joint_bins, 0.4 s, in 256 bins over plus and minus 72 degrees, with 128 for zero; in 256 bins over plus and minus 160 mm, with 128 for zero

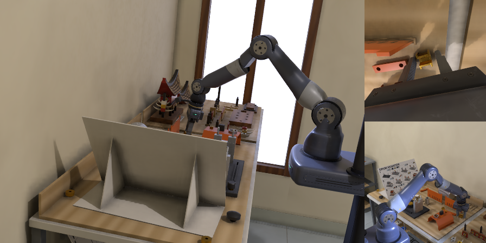R joints 17 59 65 7 48 -37, 631 -154 30, 16 5 -99, 26 -97 0, 46. Torso joints 473. Base. Camera 321 1685 634, 18 -94 -28, -97 -21 9

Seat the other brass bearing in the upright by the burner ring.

128 128 128 128 128 128 39 128 128 128 128
